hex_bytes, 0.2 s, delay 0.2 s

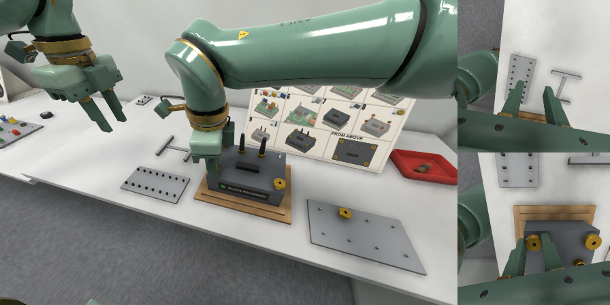R -34 268 225, 0 100 1, 5 -1 100, 25. L -261 192 294, 0 100 0, 27 0 96, 32. Base. Camera 1184, 0 70 71, 100 0 0

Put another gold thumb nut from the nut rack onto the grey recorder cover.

7F37F78008047FD97CD19800800800800800800B50800800800
